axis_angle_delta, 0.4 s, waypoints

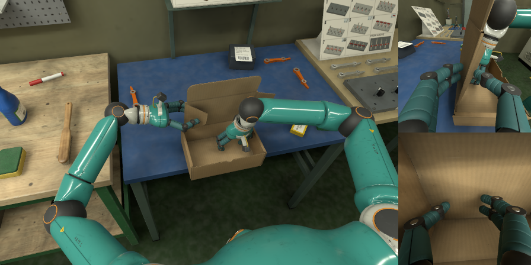R 520 -79 871, 22 5 -97, -3 100 4, 56, tips 0 -36 145, 12 37 147, -12 35 146. L 558 56 1013, 1 -97 -25, -100 -1 -1, 20, tips 0 25 143, 12 -10 145, -12 -14 147. Base. Camera 23 182 1608, 60 -17 -78, -23 -97 3

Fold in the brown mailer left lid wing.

right position: 0.0 -0.2 -1.4; rotation: -0.31 0.79 -0.53 0.7; gripper: 6.8; thumb: 0.0 -0.7 0.2; index: 0.0 1.0 0.1; middle: 0.0 0.0 0.0
left position: -0.4 0.6 -0.1; rotation: 0.28 0.96 -0.01 0.2; gripper: 7.9; thumb: 0.0 2.7 0.1; index: 0.0 -3.1 0.0; middle: 0.0 -2.2 0.0
base: 0.0 0.0 0.0
